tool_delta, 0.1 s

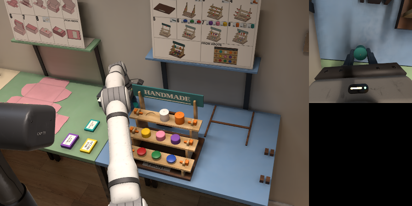R -211 1059 1193, 20 98 -4, -20 0 -98, 37. Base. Camera 1090, -7 66 75, 99 11 0

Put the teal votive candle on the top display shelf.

R502500490500500500465 B500500500
